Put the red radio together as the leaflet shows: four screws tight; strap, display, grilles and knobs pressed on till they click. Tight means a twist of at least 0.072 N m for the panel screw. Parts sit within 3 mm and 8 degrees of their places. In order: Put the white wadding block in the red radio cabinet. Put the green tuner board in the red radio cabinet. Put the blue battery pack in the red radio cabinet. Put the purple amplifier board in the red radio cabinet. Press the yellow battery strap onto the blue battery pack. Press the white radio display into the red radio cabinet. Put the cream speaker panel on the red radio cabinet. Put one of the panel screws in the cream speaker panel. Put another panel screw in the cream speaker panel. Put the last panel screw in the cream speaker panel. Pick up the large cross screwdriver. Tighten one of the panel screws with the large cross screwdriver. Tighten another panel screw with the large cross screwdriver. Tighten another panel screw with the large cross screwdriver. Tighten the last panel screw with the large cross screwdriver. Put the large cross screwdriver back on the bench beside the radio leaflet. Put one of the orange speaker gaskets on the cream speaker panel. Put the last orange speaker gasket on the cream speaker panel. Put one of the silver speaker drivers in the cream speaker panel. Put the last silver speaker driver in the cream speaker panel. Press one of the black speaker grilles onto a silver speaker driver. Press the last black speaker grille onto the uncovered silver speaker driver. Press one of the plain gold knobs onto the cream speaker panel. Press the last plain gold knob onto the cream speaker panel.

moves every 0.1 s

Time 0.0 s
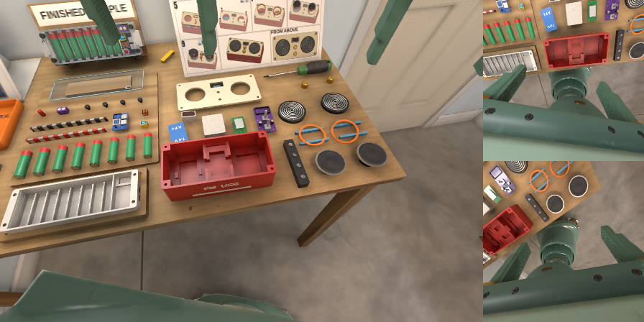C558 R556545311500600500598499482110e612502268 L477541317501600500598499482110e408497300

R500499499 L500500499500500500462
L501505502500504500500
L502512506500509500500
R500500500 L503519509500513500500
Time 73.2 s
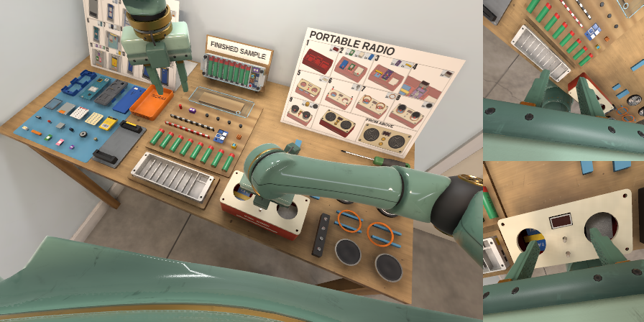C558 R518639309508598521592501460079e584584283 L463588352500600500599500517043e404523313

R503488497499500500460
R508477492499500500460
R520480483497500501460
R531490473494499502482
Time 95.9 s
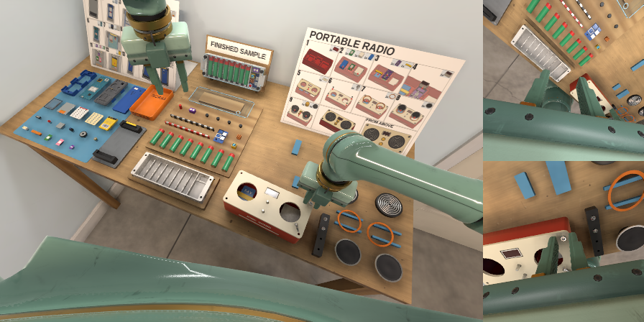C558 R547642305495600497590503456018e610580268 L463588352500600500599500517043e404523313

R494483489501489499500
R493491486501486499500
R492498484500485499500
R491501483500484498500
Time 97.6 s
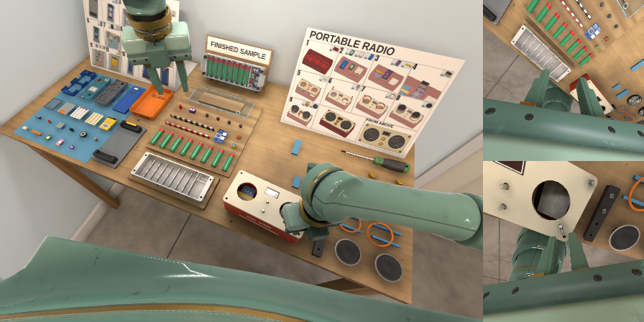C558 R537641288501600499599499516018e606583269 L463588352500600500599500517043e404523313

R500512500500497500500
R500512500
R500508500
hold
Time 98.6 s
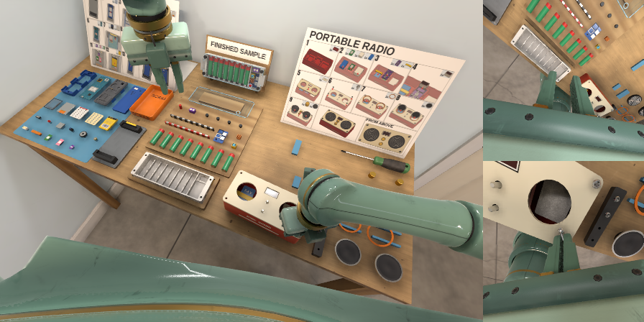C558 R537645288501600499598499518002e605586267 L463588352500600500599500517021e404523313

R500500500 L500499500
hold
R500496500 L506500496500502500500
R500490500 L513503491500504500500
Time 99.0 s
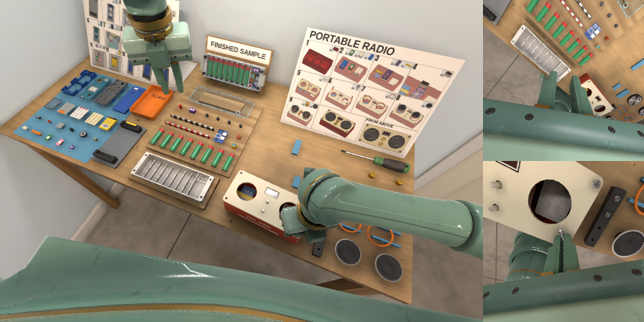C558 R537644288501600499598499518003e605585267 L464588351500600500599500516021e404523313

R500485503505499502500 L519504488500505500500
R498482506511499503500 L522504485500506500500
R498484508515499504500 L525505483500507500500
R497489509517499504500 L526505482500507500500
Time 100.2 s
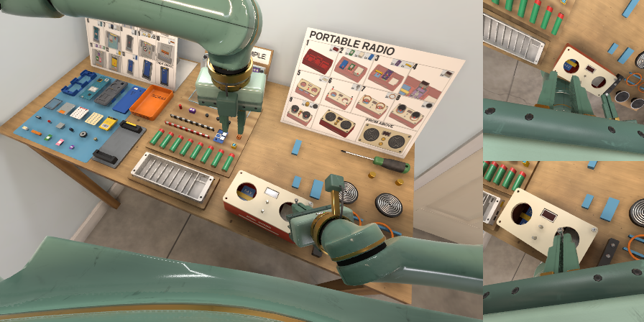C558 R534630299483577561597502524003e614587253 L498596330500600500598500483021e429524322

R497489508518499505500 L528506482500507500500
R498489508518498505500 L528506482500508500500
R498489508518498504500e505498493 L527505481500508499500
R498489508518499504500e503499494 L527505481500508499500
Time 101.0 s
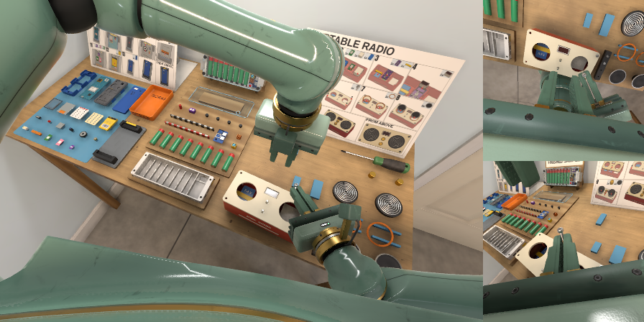C558 R531621306473533590596501529003e616588246 L522601314500600500592500460021e453528323

R497489506516498504500 L520504486500506500500
R498491504513499503500 L517503489500505500500
R499494502509499502500 L511502493500503499500
hold
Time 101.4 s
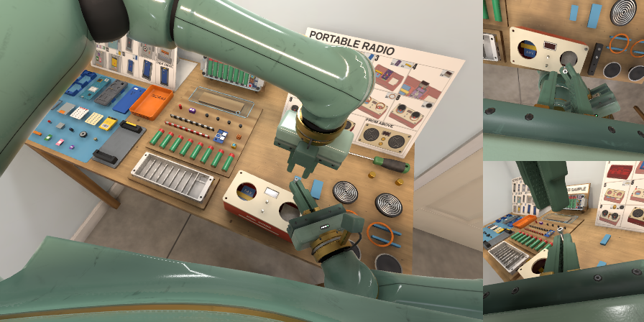C558 R531617308469513594595499531003e615589245 L530603309500600500589500454021e461530321

L500500499500500500500
hold
hold
L500505499
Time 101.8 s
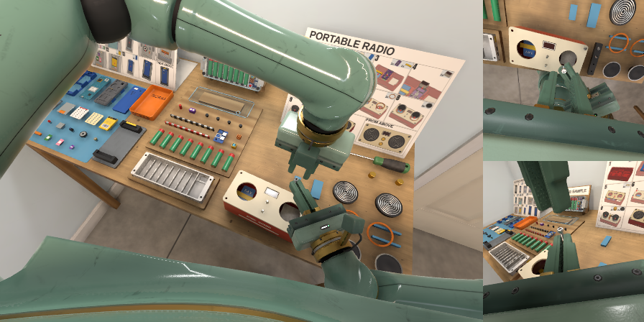C558 R531617308469512594595499531003e616589245 L530603309500600500589500454021e462530321

L500514498
L500518498
L501516499
L500511500
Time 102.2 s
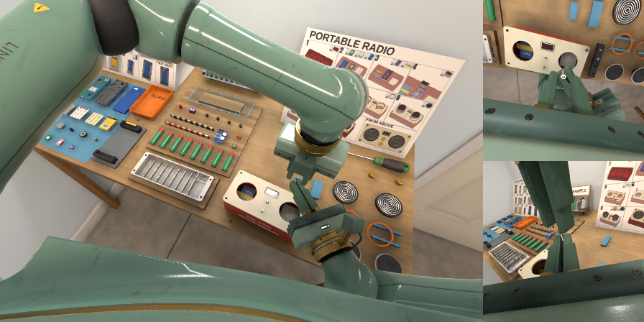C558 R531617308469512594595499531003e616589245 L530609309500600500589500454021e463534321

hold
hold
hold
L500499499500500500479
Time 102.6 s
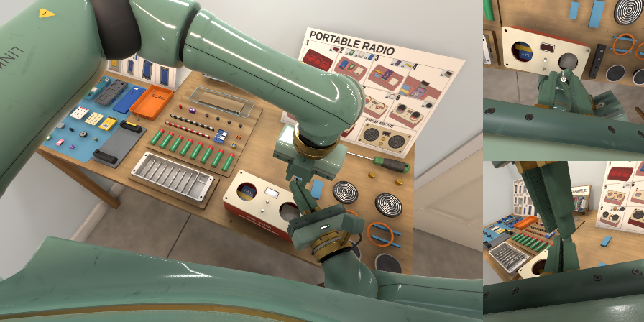C558 R531617308469512594595499531003e616589245 L530611309500600500589500454021e463535321

hold
hold
hold
L500500500
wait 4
L500500500
hold
hold
R500499499500500500518
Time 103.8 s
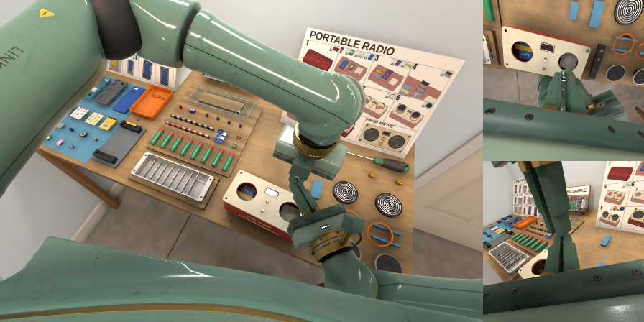C558 R531617308469513594595499531003e616589245 L530611309500600500589500454008e463535321

hold
hold
hold
R501500496
R505498484
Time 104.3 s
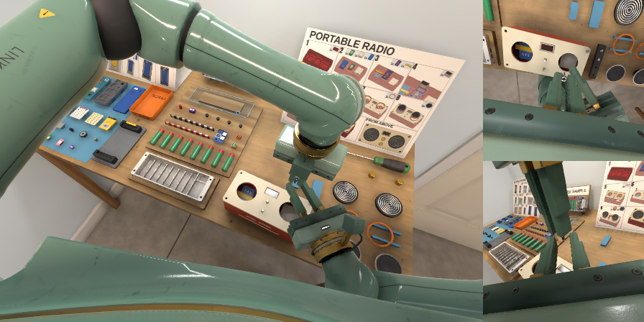C558 R531617307469513594595499531021e616589244 L530611309500600500589500454008e463535321

R509497477499501500500 L497500501
R510497484493504501500e507495491 L487500506
R509500495487505501500 L475502511
R508506500484506501500 L464507513
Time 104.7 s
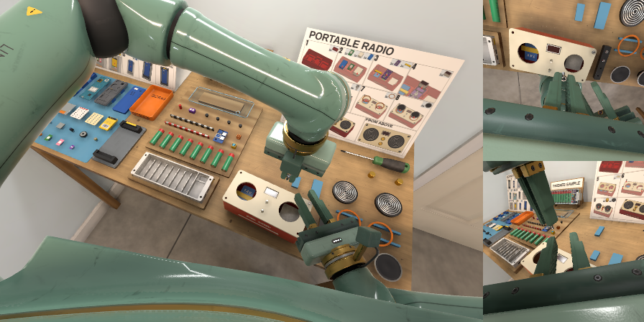C558 R535616301473522594596503527021e619587240 L524611312500600500589500454008e457535323

R508512500484507501500 L460513510e461511505
R509514498483507501500 L460520503e462516503
R510514497483507501500 L462525497e465515501
R510513497483507500500 L463527496500500500500
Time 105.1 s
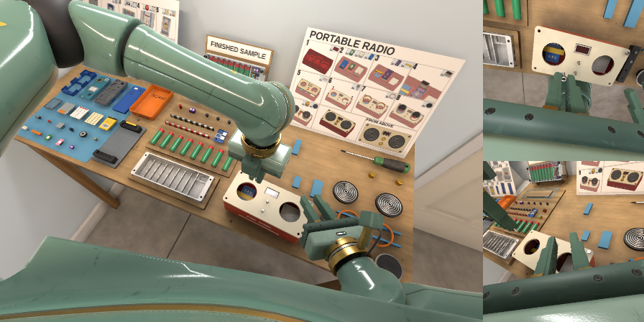C558 R539622300482545587598510515021e619587239 L507619314500600500589500454008e441541324

R510513498483507500500 L464527496
R509513498483506501500 L466527496
R509513497483506501500e499498507 L471527496
R510513496483507501500e499498508 L482524497
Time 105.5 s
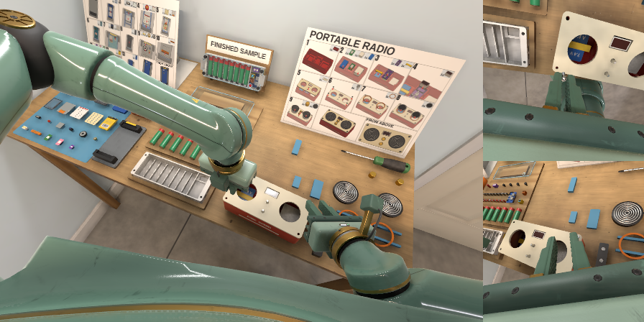C558 R544628299490566574599513502021e619587240 L493632312500600500589500454008e428548322

R510514496482507501500e498499507 L493519499
R510513496482507501500e498499508 L498510500500500500500
R509512496483507500500e498499509
R509513496483507500500
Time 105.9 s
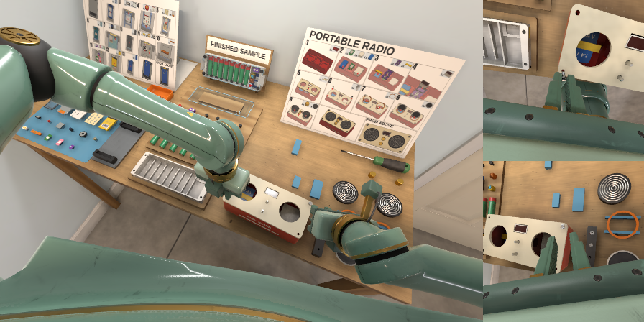C558 R548634297496583556598513488021e618586244 L491637312500600500589500454008e426552321

R509512496483507501500
R509512496483507501500
R508512495482506501500
R508511495482506501500
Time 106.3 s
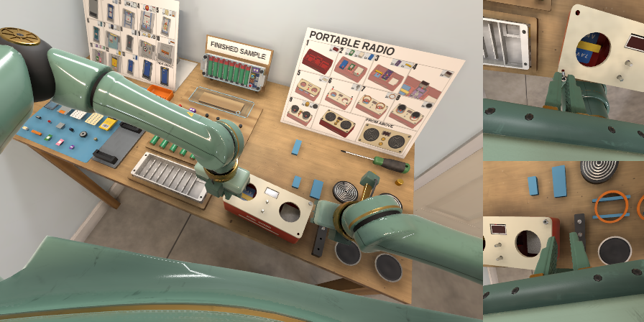C558 R552639295500595532596509475021e618585248 L491637312500600500589500454008e426552321

R508511496483507501500
R508512495483507501500
R508514495484506501500
R506519496487505500500
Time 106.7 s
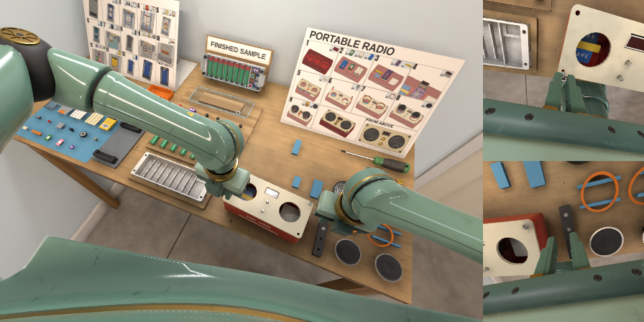C558 R556645293500600507593502463021e617584252 L491637312500600500589500454008e426552321

R504519498492503500500
R502511498496501500500
R501503499
hold
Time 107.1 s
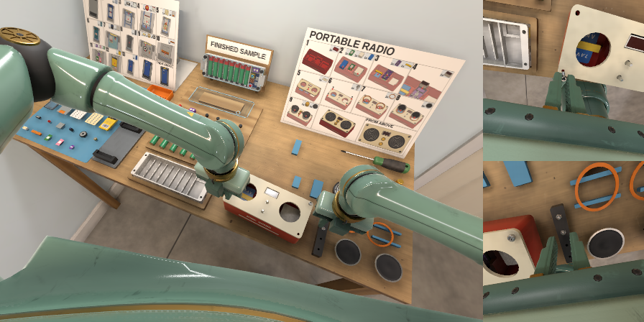C558 R557650293501600499592499461021e615586252 L491637312500600500589500454008e426552321

hold
L500502500497500500500
L499504500495500500500
L499504500
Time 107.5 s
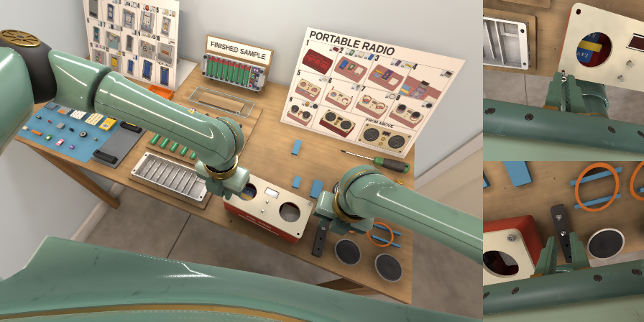C558 R557650293501600500592499461021e615586252 L491638312500600496589498454008e426553321

L499504500
hold
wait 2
L500500499
L500501498
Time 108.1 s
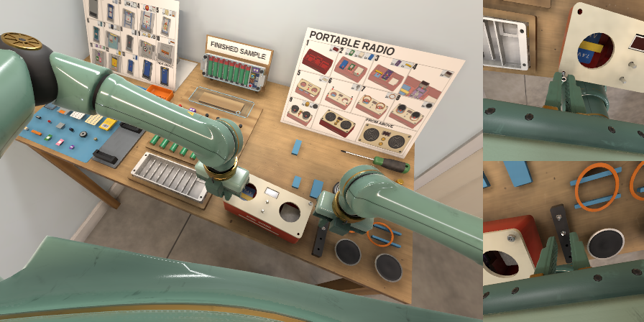C558 R557650293501600500592499461021e615586252 L490639312500600496589498454008e426553321

L500505498
L500507499
L500505500
hold
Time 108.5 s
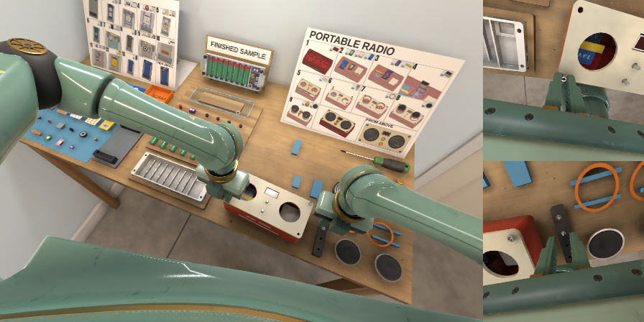C558 R557650293501600500592499461021e615586252 L490642312500600496589498454008e426555320

hold
hold
L500502500
L500505500
hold
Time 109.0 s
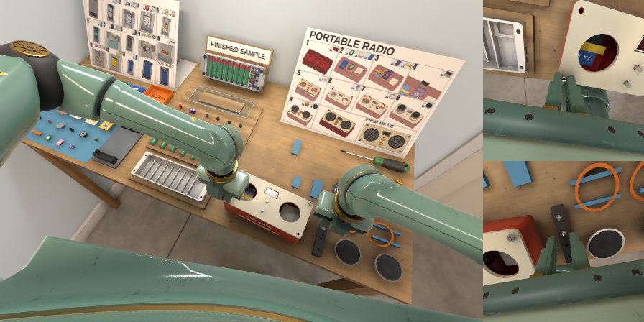C558 R557650293501600500592499461021e615586252 L490643312500600496589498454008e426556320

hold
R499507500500499500500 L500501499500501500514
R499514501 L500500499500501500510
R500515500500499500500 L500497499
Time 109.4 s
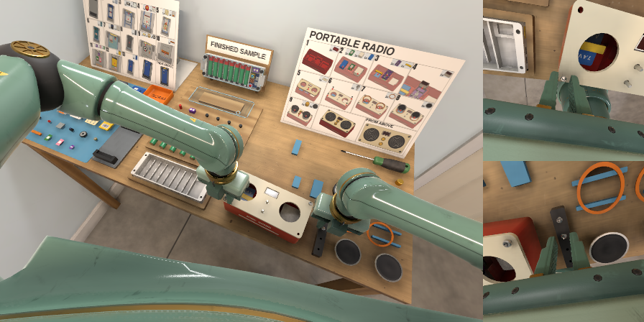C558 R557654293501600499592499462021e614587252 L490643312500600496588498453018e427556320

R500513500 L498492502
R500508500 L491486510
L482483520
L475486527501500500500
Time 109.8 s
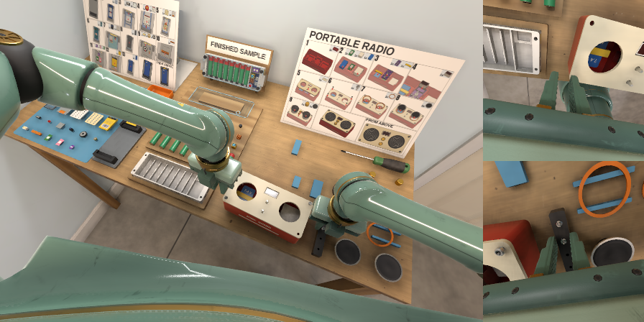C558 R557657293501600500593499462021e613588251 L485637318500600496588498453018e421552320

L471490532
L470492535501500501500
L470491535502500501500
L469491534
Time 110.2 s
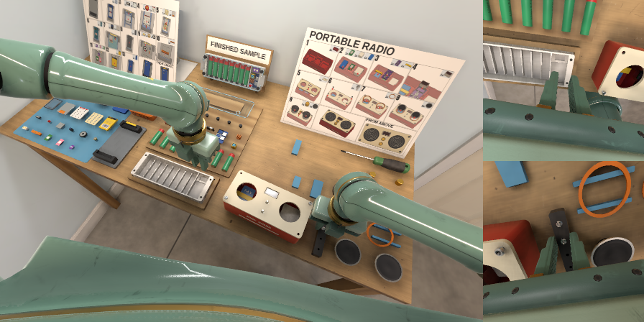C558 R557657293501600500593499462021e613588251 L472633333500600498588499453018e410547317

L469492535
L469492535502499501500
L471492534
L476493527501500500500
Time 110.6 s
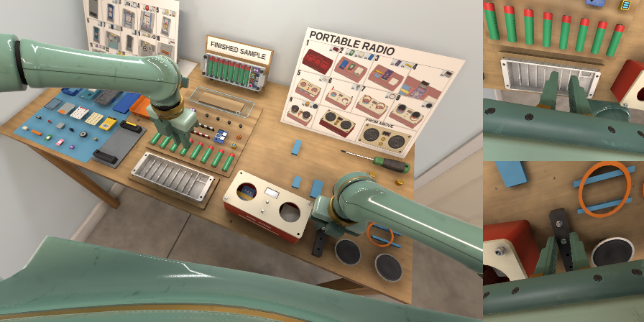C558 R557657293501600500593499462021e614588251 L459629348500600500589500454018e403545314

L481495520501500500500
L490497511
hold
hold
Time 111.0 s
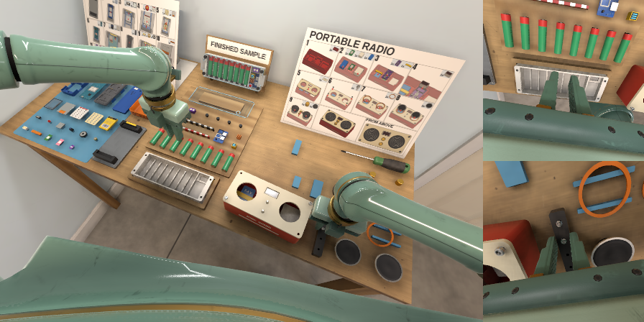C558 R557657293501600500593499462020e614588251 L455628352500600500589500454018e402545313

hold
hold
hold
R500500499500500500479
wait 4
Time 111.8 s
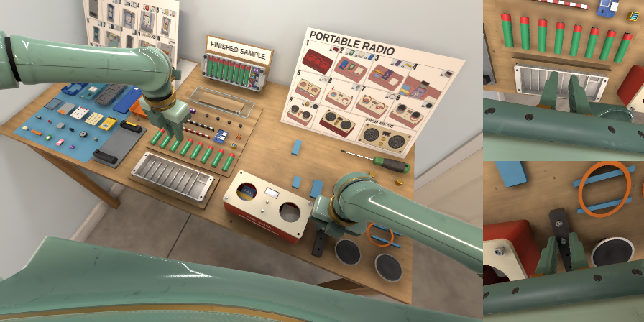C558 R557657293501600499593499462008e614588251 L455628352500600500589500454018e402545313

hold
hold
hold
R499495500
R499485500
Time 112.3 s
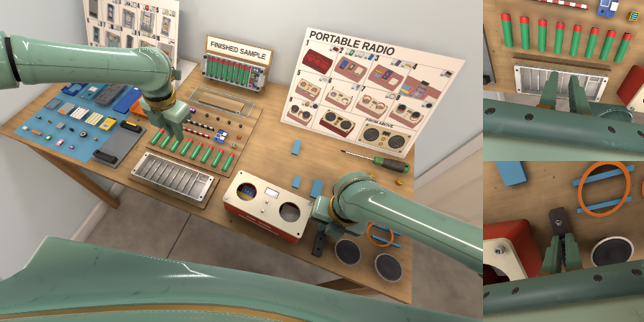C558 R557656293501600500593499462008e614588251 L455628352500600500589500454018e402545313

R500474500
R501465500
R495464497
R484468494499502500500
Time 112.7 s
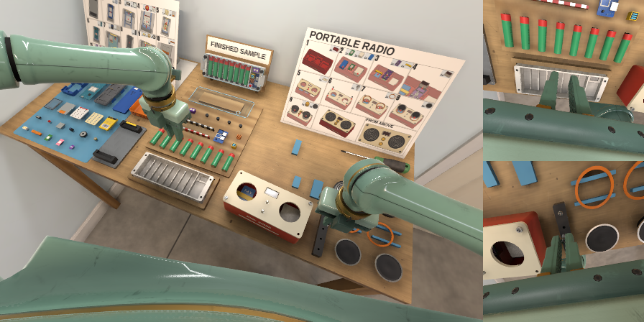C558 R556643293500600500592500462008e617583254 L455628352500600500589500454018e402545313

R472478491499504500500
R462490488499505500500
R462499487499504500500
R470504490499503500500
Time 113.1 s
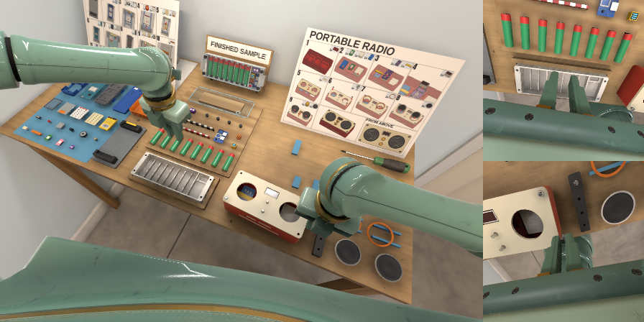C558 R542637288501600499590499456008e609585263 L455628352500600500589500454018e402545313

R483505494500502500500
hold
R499500499
hold
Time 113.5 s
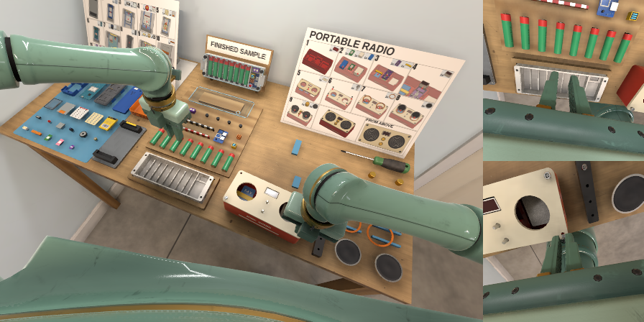C558 R537639287501600499589499455008e605587265 L455628352500600500589500454018e402545313

hold
R499501500500501501500
R498502500
R499503499
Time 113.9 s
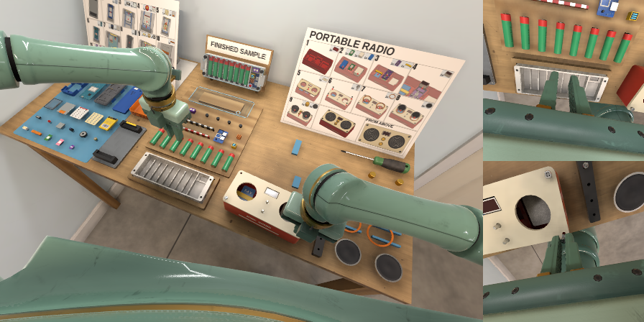C558 R537639287500600499589500454008e605588265 L455628352500600500589500454018e402545313

R500503499
hold
hold
hold
R500501499499499500500
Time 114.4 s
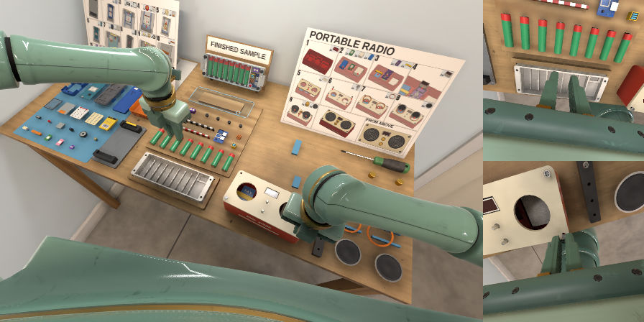C558 R537640287500600499589500454008e605588264 L455628352500600500589500454018e402545313

R500502499
R500505499
R500507500
R500505500
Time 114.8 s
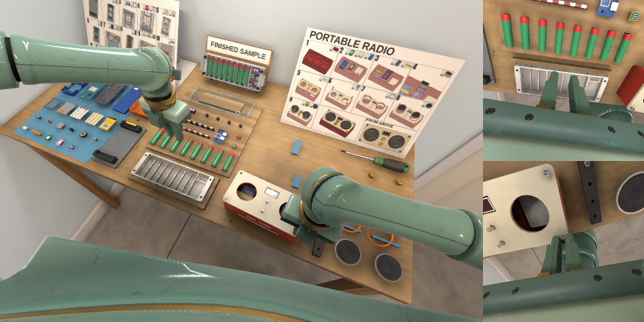C558 R537642287500600498589499455008e605589263 L455628352500600500589500454018e402545313

hold
hold
R500504500
R500506500
R500507499
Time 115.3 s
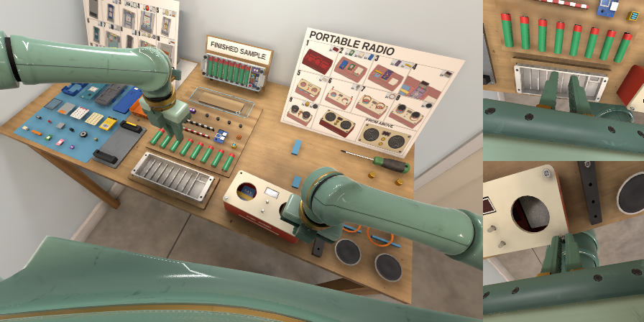C558 R537643287500600499589499455008e605589263 L455628352500600500589500454018e402545313

hold
hold
hold
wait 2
R500499500500500500515
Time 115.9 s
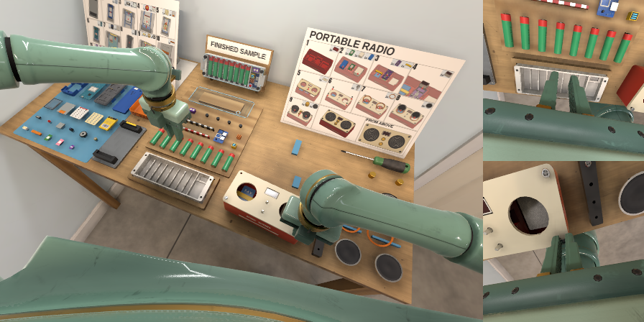C558 R537644286500600498589499455008e605590262 L455628352500600500589500454018e402545313

R500499500500500500513
hold
hold
R500497499
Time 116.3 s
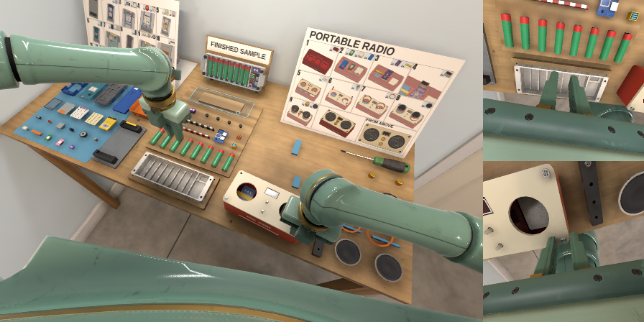C558 R537644287500600498589499455021e605590263 L455628352500600500589500454018e402545313

R500494499
R507489503500499500500
R519482511500498500500
R531483518500497500500
